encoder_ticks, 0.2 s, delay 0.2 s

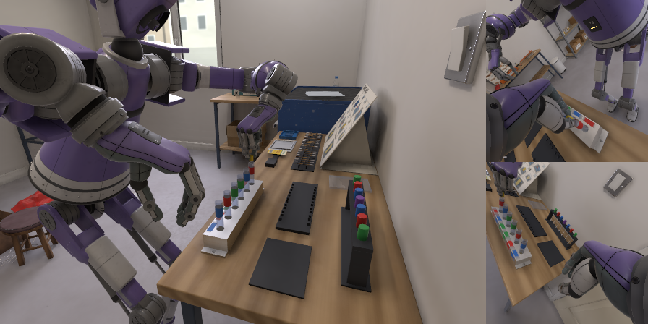R joints 97 102 -61 138 -88 54 -171, 376 -286 984, 0 0 -100, 87 50 0, 19, tips 15 30 125, 21 64 125, 4 64 125, -12 64 122. L joints 108 54 -78 117 116 -76 -61, 375 108 932, 1 0 -100, 50 86 0, 0, tips 15 -36 124, 16 -56 125, 7 -45 62, -10 -43 56. Torso joints 379. Base. Camera 588 -564 1190, -31 88 -37, 95 32 -2
3156,3203,1353,3615,1049,2666,106,19,15,30,125,21,64,125,4,64,125,-12,64,122,3276,2665,1162,3377,3372,1184,1351,0,15,-36,124,16,-56,125,7,-45,62,-10,-43,56,379,0,0,2048

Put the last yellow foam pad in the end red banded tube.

3156,3203,1353,3615,1049,2666,106,19,15,29,125,21,64,125,4,64,125,-12,64,122,3270,2667,1160,3379,3367,1188,1348,0,16,-49,120,18,-43,120,7,-45,63,-10,-43,56,379,0,0,2048
